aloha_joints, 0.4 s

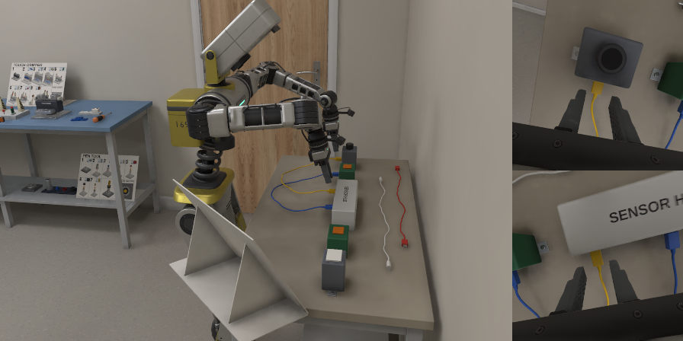R joints 94 -9 -113 87 -102 69 -77, 394 111 90, 28 0 -96, -2 -100 0, 34. L joints 99 85 -118 104 -98 62 -158, 396 446 90, 18 0 -98, 3 -100 0, 34. Torso joints 457. Base. Camera 529 -1581 806, -22 90 -37, 98 22 -4
[1.732, 1.479, -2.060, 1.807, -1.703, 1.081, -2.751, 0.31, 1.635, -0.165, -1.966, 1.523, -1.780, 1.211, -1.350, 0.31, 0.457, 0.000, 0.000, 0.000]

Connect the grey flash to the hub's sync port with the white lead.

[1.779, 1.385, -1.982, 1.791, -1.680, 1.238, -2.337, 0.25, 1.724, 0.020, -1.922, 1.616, -1.681, 1.269, -1.193, 0.25, 0.457, 0.000, 0.000, 0.000]
